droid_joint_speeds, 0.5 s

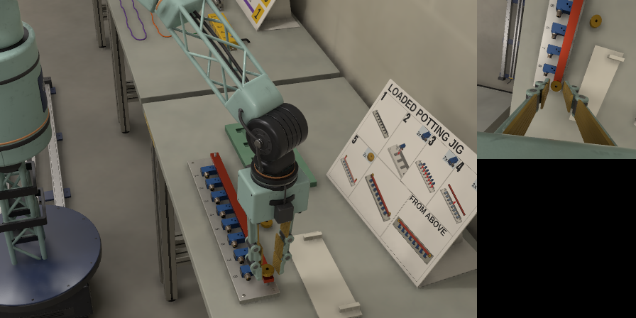R joints 60 65 59 0 56 -155, 548 -882 921, 0 0 -100, 99 10 0, 37. Torso joints 227. Base. Camera 179 -1823 1957, 24 76 -60, 96 -29 2

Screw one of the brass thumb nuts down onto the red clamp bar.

[0.00, 0.00, 0.00, 0.00, 0.00, -0.20, 0.86, 0.000, 0.000, 0.000, 0.000]
